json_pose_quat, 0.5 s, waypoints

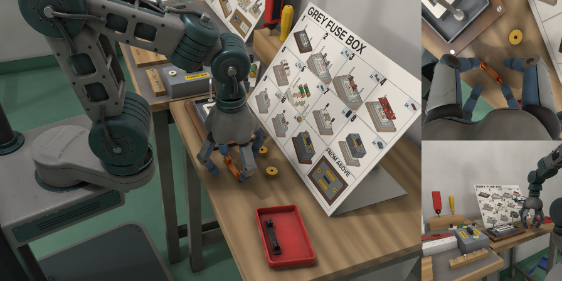R 377 -216 31, 8 0 -100, -5 -100 0, 71, tips 0 -45 157, 45 0 157, 0 45 157, -45 0 157. Base. Camera 29 -737 633, 37 66 -65, 87 -49 0
{"arm": {"position": [0.377, -0.216, 0.031], "rotation": [0.001, 0.999, -0.024, 0.041], "gripper": 0.071, "thumb": [0.000, -0.045, 0.157], "index": [0.045, 0.000, 0.157], "middle": [0.000, 0.045, 0.157], "ring": [-0.045, 0.000, 0.157]}, "base": [0.000, 0.000, 0.000]}

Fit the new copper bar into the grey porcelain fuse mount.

{"arm": {"position": [0.378, -0.215, 0.024], "rotation": [0.003, 0.999, -0.024, 0.045]}}
